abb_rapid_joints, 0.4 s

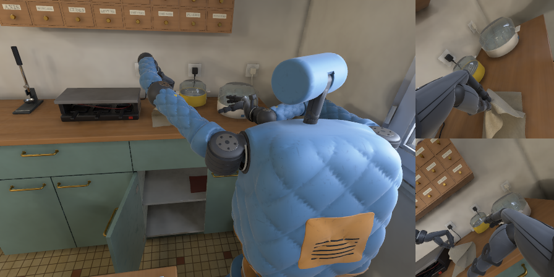R joints 102 2 -89 121 9 -98 168, 488 158 1058, 50 82 -26, 86 -50 9, 96, tips 17 -13 122, 29 106 123, 6 107 125, -18 107 121. L joints -59 142 67 33 137 -75 -55, 702 406 1012, -1 0 -100, -70 72 1, 0, tips 16 -39 125, 24 -51 125, 6 -47 124, -13 -48 121. Torso joints 237. Camera -451 408 1462, 84 -16 -51, -16 -99 5
T_ROB_R: MoveAbsJ [101.5,1.6,-89.2,120.8,9.5,-97.9,167.6], vmax, fine, tool0;
T_ROB_R: g_MoveTo 96.0;
T_ROB_R: Set_thumb [16.9,-12.7,121.9];
T_ROB_R: Set_index [29.1,106.0,123.5];
T_ROB_R: Set_middle [5.6,107.0,124.6];
T_ROB_R: Set_ring [-18.0,106.9,121.1];
T_ROB_L: MoveAbsJ [-58.7,142.0,66.7,33.4,136.8,-75.3,-54.6], vmax, fine, tool0;
T_ROB_L: g_MoveTo 0.0;
T_ROB_L: Set_thumb [15.7,-38.5,124.7];
T_ROB_L: Set_index [23.8,-50.8,124.9];
T_ROB_L: Set_middle [5.6,-47.2,124.4];
T_ROB_L: Set_ring [-12.6,-47.8,121.1];
Set_torso [237.1];

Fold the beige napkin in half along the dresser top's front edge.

T_ROB_R: MoveAbsJ [101.5,1.6,-89.2,120.9,9.4,-98.0,167.7], vmax, fine, tool0;
T_ROB_R: g_MoveTo 83.2;
T_ROB_R: Set_thumb [16.9,-1.4,123.0];
T_ROB_R: Set_index [28.0,94.8,124.6];
T_ROB_R: Set_middle [5.6,94.6,124.6];
T_ROB_R: Set_ring [-16.9,94.3,121.1];
T_ROB_L: MoveAbsJ [-52.7,137.6,63.8,45.5,133.3,-69.1,-43.0], vmax, fine, tool0;
T_ROB_L: g_MoveTo 0.6;
T_ROB_L: Set_thumb [18.2,-56.2,118.9];
T_ROB_L: Set_index [22.8,-39.4,121.2];
T_ROB_L: Set_middle [5.6,-44.6,123.0];
T_ROB_L: Set_ring [-13.1,-47.7,121.1];
